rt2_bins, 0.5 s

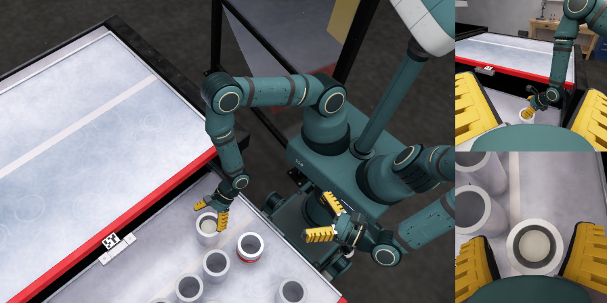R 513 -212 809, 65 2 -76, 7 -100 3, 77. L 419 72 1202, 31 -95 -7, -95 -30 -10, 87. Camera 916 215 2230, -38 -35 -85, -73 68 5

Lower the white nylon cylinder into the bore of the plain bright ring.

0 128 128 163 128 128 128 32 128 128 128 128 128 128 1
